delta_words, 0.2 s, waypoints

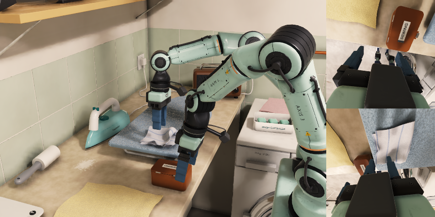R -20 503 1127, -3 100 -8, 37 9 93, 36. L 61 551 907, -16 99 6, 37 1 93, 94. Camera 654, 0 37 93, 100 1 0

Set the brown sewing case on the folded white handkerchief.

R right 52 up 10 away 45 tipaway 1 tipright 1 L right 0
